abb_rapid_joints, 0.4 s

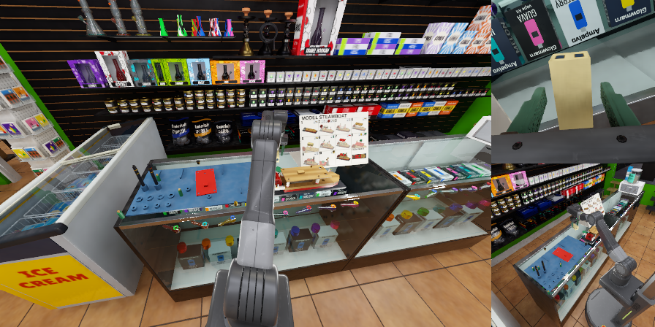R joints 4 65 28 0 88 -1, 780 -120 39, -1 0 -100, 6 100 0, 62. Torso joints 480. Head 4 36. Camera -79 6 579, 81 6 -59, 7 -100 0
MoveAbsJ [4.4,64.9,27.6,0.2,87.7,-1.0], vmax, fine, tool0;
g_MoveTo 62.0;
Set_torso [480.0];
Set_head [4.0,36.0];

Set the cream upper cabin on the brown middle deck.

MoveAbsJ [4.4,65.3,28.7,0.2,86.2,-1.0], vmax, fine, tool0;
Set_head [4.1,36.0];
